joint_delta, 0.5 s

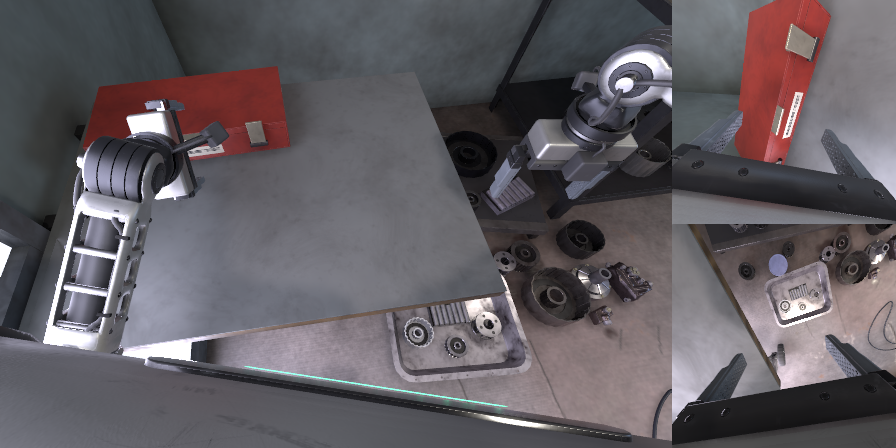R joints 90 52 -110 98 -93 70 -139, 449 -258 81, 0 0 -100, 12 -99 0, 110. L joints -7 13 1 126 -5 -71 -66, 450 306 93, 75 22 -63, -59 -21 -78, 110. Torso joints 460. Base. Head 8 60. Camera 106 9 496, 50 7 -87, 14 -99 0

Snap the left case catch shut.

R501500500500501501500500 L540421396561415301504500 B500500500
